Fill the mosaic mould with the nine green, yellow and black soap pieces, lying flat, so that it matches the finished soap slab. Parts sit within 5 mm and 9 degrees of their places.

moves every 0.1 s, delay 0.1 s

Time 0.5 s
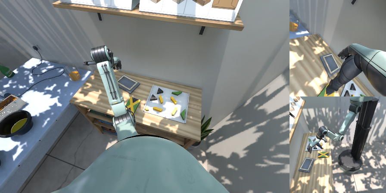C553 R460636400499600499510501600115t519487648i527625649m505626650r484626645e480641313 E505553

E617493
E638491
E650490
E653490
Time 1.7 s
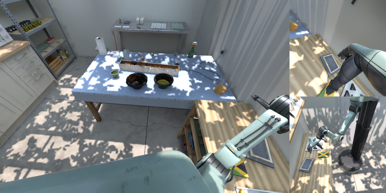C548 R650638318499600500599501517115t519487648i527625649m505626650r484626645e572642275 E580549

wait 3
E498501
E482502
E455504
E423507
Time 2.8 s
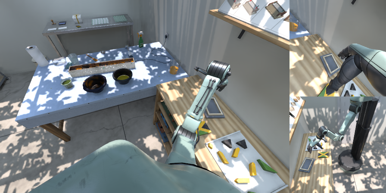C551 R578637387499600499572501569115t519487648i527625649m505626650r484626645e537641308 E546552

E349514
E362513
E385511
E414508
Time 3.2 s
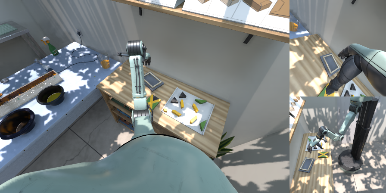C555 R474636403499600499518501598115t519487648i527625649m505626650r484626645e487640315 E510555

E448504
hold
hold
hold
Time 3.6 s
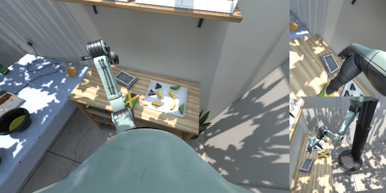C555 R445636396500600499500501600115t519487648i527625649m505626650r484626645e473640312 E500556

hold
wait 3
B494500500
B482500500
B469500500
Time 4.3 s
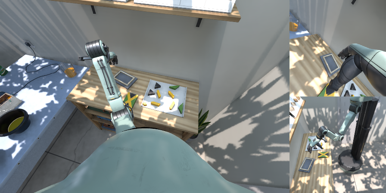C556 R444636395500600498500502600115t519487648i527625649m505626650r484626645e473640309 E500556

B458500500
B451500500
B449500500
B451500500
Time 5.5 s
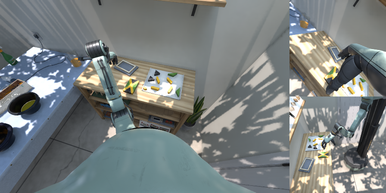C556 R444636395499600499500501600115t519487648i527625649m505626650r484626645e472640311 E500556

B500500526
R499500499 B500500532
R499501501 B500500537
B500500541
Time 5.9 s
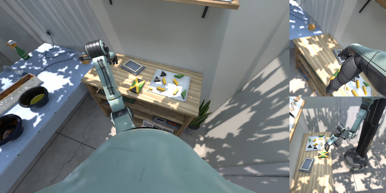C555 R444636396499600499500501600115t519487648i527625649m505626650r484626645e472640311 E500556

B500500545
R499499499 B500500550
B500500554
B500500557
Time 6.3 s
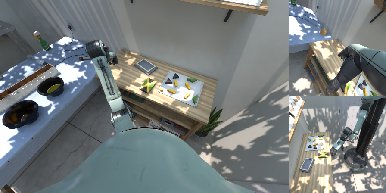C555 R444636396499600499500501600115t519487648i527625649m505626650r484626645e471640311 E500556

R500500500 B500500560
B500500563
B500500565
B500500567
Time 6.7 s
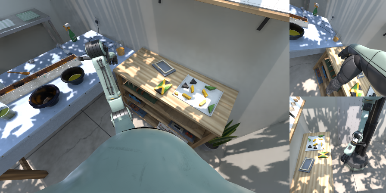C555 R444636396500600499500501600115t519487648i527625649m505626650r484626645e471640311 E500556

B500500568
B500500569
B500500569
B500500568
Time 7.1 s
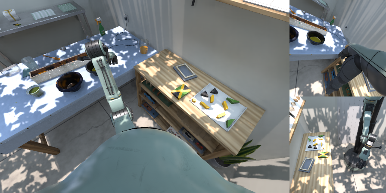C555 R444636396500600499500501600115t519487648i527625649m505626650r484626645e470640311 E500556

R500500499 B500500568
B500500567
B500500565
B500500562
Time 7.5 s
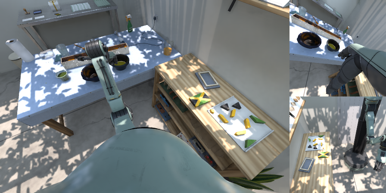C555 R444636395500600499500501600115t519487648i527625649m505626650r484626645e471640311 E500556

B500500560
B500500556
B500500552
B500500548
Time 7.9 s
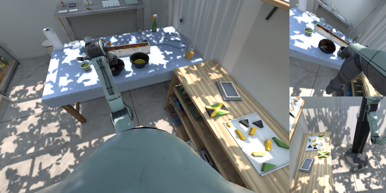C555 R444636395500600499500501600115t519487648i527625649m505626650r484626645e471640311 E500556

B500500545
B500500540
R501500500 B500500535
B500500530
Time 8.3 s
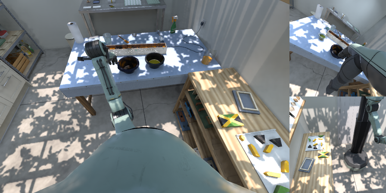C555 R444636395500600499500501600115t519487648i527625649m505626650r484626645e472640311 E500556

B500500524
R501500501 B500500518
B500500513
R501499500 B500500507
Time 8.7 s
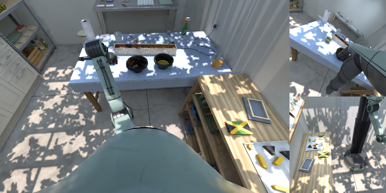C555 R444636396500600499500501600115t519487648i527625649m505626650r484626645e473640311 E500556

R501499500
B502500496
B504500491
B506500485
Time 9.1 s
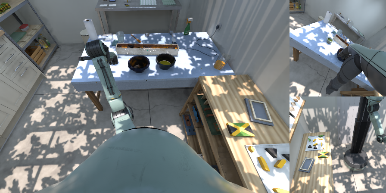C555 R444636396500600499500501600115t519487648i527625649m505626650r484626645e473640312 E500556

B508500480
B509500476
R502500500 B511499471
R502500500 B513499467
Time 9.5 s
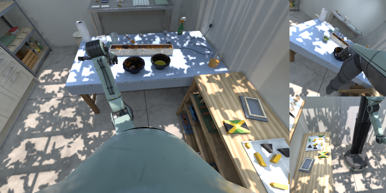C555 R444636396500600499500501600115t519487648i527625649m505626650r484626645e474640313 E500556

B516499464
B517499460
B518499455
B520499451
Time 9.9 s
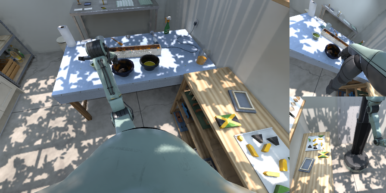C555 R444636396500600499500501600115t519487648i527625649m505626650r484626645e475640313 E500556

B522499448
R501500501 B523499445
B524498442
B525498439
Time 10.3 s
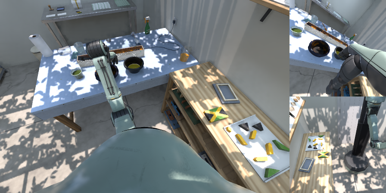C555 R445636396500600499500501600115t519487648i527625649m505626650r484626645e476640314 E500556

B526498439
B526498437
B527498434
B528498433
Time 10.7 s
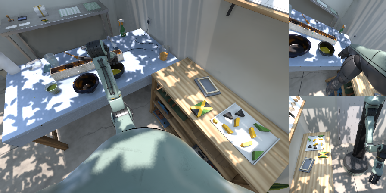C555 R445636396500600499500501600115t519487648i527625649m505626650r484626645e476640314 E500556

R501500500 B528498432
B528498432
B528498431
B528498431
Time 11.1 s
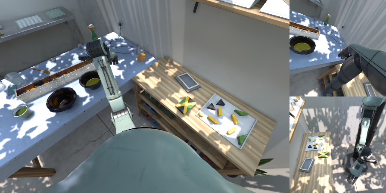C555 R445636396500600499500501600115t519487648i527625649m505626650r484626645e476640314 E500556

B528498431
B528498432
B528498433
B527498435
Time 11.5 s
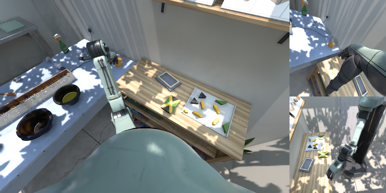C555 R445636396500600499500501600115t519487648i527625649m505626650r484626645e476640314 E500556

B526498437
B525498440
B524498442
B523498444
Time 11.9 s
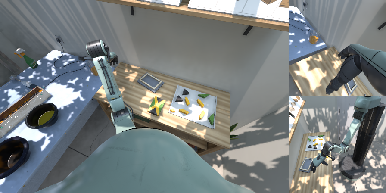C555 R445636396499600499500501600115t519487648i527625649m505626650r484626645e475640314 E500556

B521498448
B520498451
B519498454
B517498458
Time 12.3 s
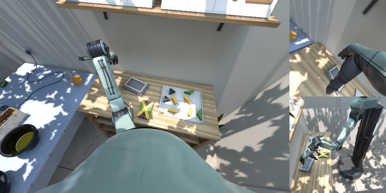C555 R445636396499600499500501600115t519487648i527625649m505626650r484626645e475640313 E500556

B515498463
R499499499 B514499467
B512499471
B510499474
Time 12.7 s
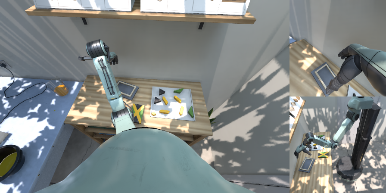C555 R444636396499600499500501600115t519487648i527625649m505626650r484626645e474640313 E500556

B508499479
R500500499 B506499484
R499500499 B504499488
B502499492
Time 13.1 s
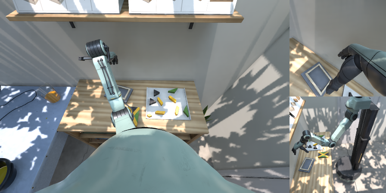C556 R444636396499600499500501600115t519487648i527625649m505626650r484626645e473640312 E500556

hold
hold
B500500500
R500501500
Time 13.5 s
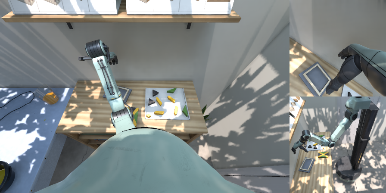C555 R444636396500600499500501600115t519487648i527625649m505626650r484626645e473640312 E500556

Re502498497
Re503494495
Re503492493
Re504492492
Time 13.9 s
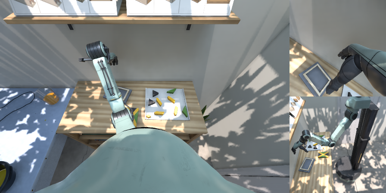C555 R444639396500600499500501600115t519487648i527625649m505626650r484626645e474641310 E500556

Re504491491
Re504490491
Re504489491
Re504490492
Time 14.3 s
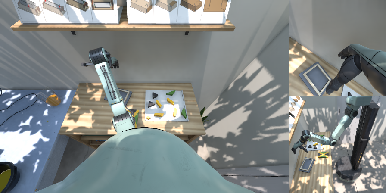C555 R444647396500600499500501600115t519487648i527625649m505626650r484626645e476644306 E500556

Re503491493
R500499500e503493495
hold
hold
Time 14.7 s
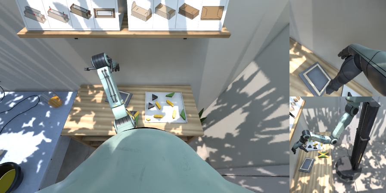C555 R444653396500600499500501600115t519487648i527625649m505626650r484626645e477647304 E500556

hold
hold
hold
Ri499500500m500494500r500499500
Ri496500500m500466495r500479501
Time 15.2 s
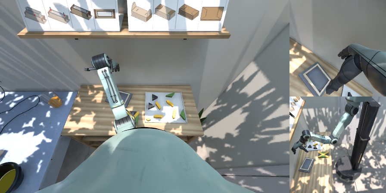C555 R444653396500600499500501600115t519487648i527625649m505625650r484626645e476647304 E500556

Ri494500500m501437471r500444487
Ri494500499m502438450r502426452
Rm503463448r503447440
Rm502488467r503478452
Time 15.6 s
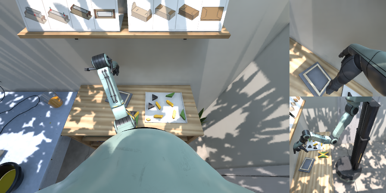C555 R444653396500600499500501600082t519487647i521621650m507555603r486551604e476647304 E500556

Rr501497480
Rm500499496r500499492
R501500500t500501500i499500500r500500495
R504505497500499500500t500504501i499497500
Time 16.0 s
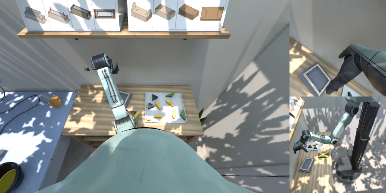C555 R444653396500600499500501600080t520487648i520620650m508553590r486548581e477647304 E500556

R509512493t500508501i500494500
R515520490500498500500t500510501i500491500
R519526487500497500500t500511500i500490499
R520528485500497500500t500511500i500490500
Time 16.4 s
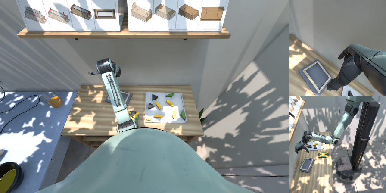C555 R450661392500600499497501600064t520498649i520610650m508553590r487548580e482653297 E500556

R521528485500497500500t500511500i500490500
R520528485500497500500t500511500i500495500
R520528485500497500500t500505500i500496500
R518526486500497500500t500504500i500497500
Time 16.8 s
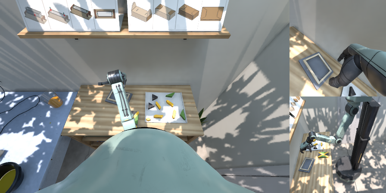C555 R459673385500600499492501600047t520511649i520601650m508553590r487548580e489660286 E500556

R516523488500497500500t500501500i500498500
R512517491t500509500i501490500m500500498r500501498
R508511495500499500500t500501500i499500500m501500500r500501500
R504506497t500501500i500501500m500499500
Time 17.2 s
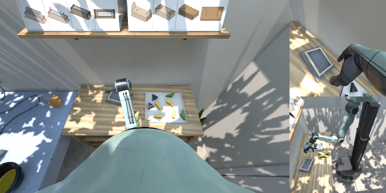C555 R464681381499600499489501599038t520516649i520594650m508553589r487549579e493663278 E500556

Rm500500501r500500501
Ri500502500
hold
R501501500t500502500i500499500
R506504496499499500500t500505500i500495500
R512507490499498500500i500492500
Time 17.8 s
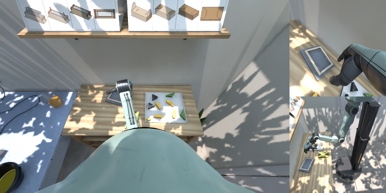C555 R465682380500600499488501599042t520514649i520598650m508553590r487549580e494663277 E500556

R521511483500497500500t500505500i500495500
R527515478501495500500t500504500i500495500
R530517476500495500500t500504500i500496500
R529517476500495500500t500504500
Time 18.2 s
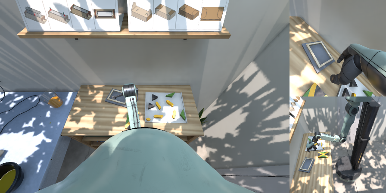C555 R475688372500600499483501598032t520520649i520591650m508553590r487549580e499667266 E500556

R526516478500496500500t500502500i500497500
R523514481500497500500t500508499i501490499m500500497r500500498
R518510486499497499500t500501500i500499500m500499500r500499500
R513507490499498499500m500500501
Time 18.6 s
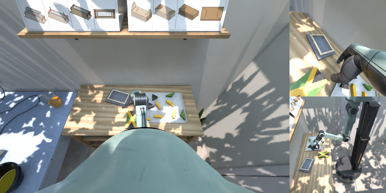C555 R486694363499600499477501597023t520526648i520584650m508553588r487549579e501668255 E500556

R507504495500499500500i499505500m500500502r500500501
hold
hold
hold
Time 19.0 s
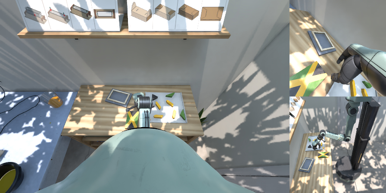C555 R489696361500600499475501597027t520524649i520588650m508552590r487549579e502668253 E500556

Ri500502500
Rt500492501i501509502m499502507
Rt500480502i502521502m498511535
Rt500469500i505530500m497544556
Rt501475498i507523498m500561550
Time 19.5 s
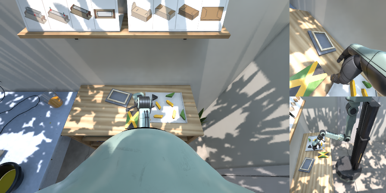C555 R489696361500600499475501597049t519511651i521603652m507556612r487549579e502668253 E500556

Rt500482497i507515498m502557525
Ri506507499m503534505
Rm502517499
hold
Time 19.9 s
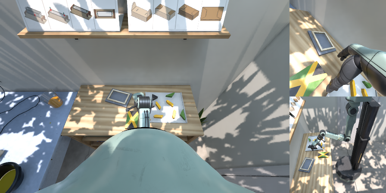C555 R489696361500600499475501597115t519488648i529624650m508620650r487549579e502668253 E500556

Rt500499500
Rm500501500
R503501503t500507501i500498500m500496500
R508502509500498500500t500511501i500494500m500492500
